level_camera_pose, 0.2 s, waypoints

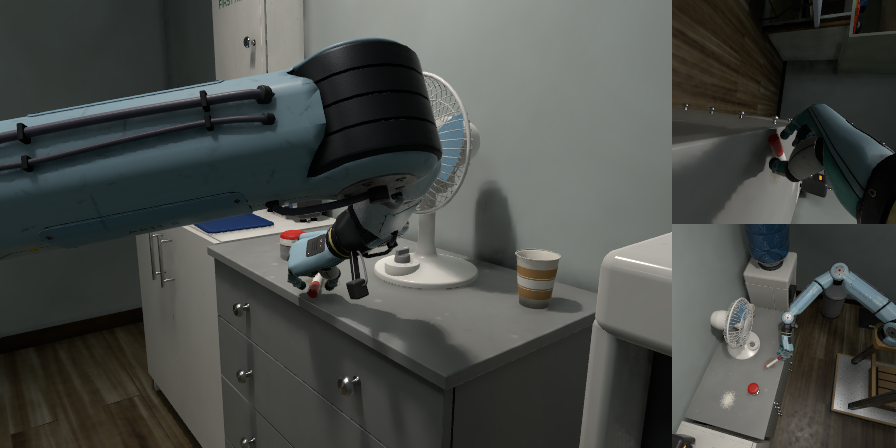R -40 309 890, 6 70 71, -100 0 9, 20, tips 15 22 124, 15 71 126, 6 44 74, -10 40 66, -21 39 59. Camera 477, 0 22 98, 100 1 0
R490577472506570571400500509020t500500500i500500500m500500500r500500500l500500500

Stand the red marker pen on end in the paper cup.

R490579473506570571400500509010t501508498i501491498m500500497r500500498l500500498
